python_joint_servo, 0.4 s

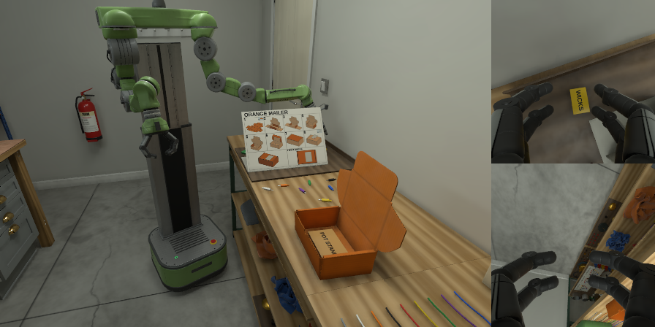R joints 1 -42 91 65 42 -122 -49, 478 -200 1060, 26 0 -97, 0 100 0, 39, tips 19 -28 131, 18 28 131, -18 28 131, -18 -28 130. L joints 58 16 43 36 27 -78 101, 433 728 972, 32 36 -87, 75 -66 0, 57, tips 18 37 147, 18 -36 147, -18 -37 147, -18 36 147. Torso joints 837. Base. Camera 1453 -438 1464, -77 49 -42, 54 84 -2
right.servo_j([0.013, -0.739, 1.582, 1.137, 0.735, -2.123, -0.851])
right.gripper.move(0.039)
right.move_thumb(0.019, -0.028, 0.131)
right.move_index(0.018, 0.028, 0.131)
right.move_middle(-0.018, 0.028, 0.131)
right.move_ring(-0.018, -0.028, 0.130)
left.servo_j([1.019, 0.271, 0.753, 0.629, 0.479, -1.359, 1.766])
left.gripper.move(0.057)
left.move_thumb(0.018, 0.037, 0.147)
left.move_index(0.018, -0.036, 0.147)
left.move_middle(-0.018, -0.037, 0.147)
left.move_ring(-0.018, 0.036, 0.147)
torso.move(0.837)
base.move(0.000, 0.000, 0.000)

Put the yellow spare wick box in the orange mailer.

right.servo_j([0.012, -0.751, 1.612, 1.117, 0.732, -2.118, -0.853])
right.gripper.move(0.040)
left.servo_j([1.005, 0.300, 0.675, 0.637, 0.453, -1.294, 1.750])
left.move_thumb(0.018, 0.036, 0.147)
left.move_middle(-0.018, -0.036, 0.147)
left.move_ring(-0.018, 0.037, 0.147)
torso.move(0.834)
